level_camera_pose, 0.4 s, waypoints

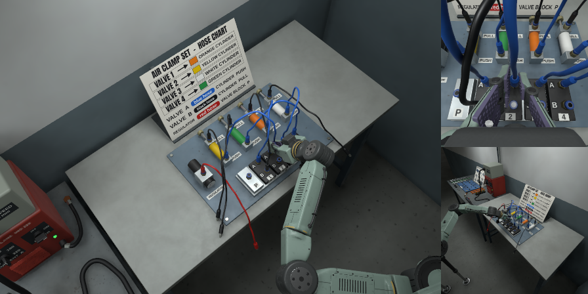R 126 1261 714, -45 71 55, 78 0 63, 14. Base. Camera 2236, -4 87 49, 100 5 0
R532815429455571555578500563014 B500500500

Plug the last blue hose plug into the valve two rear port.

R531818428455570555578500563000
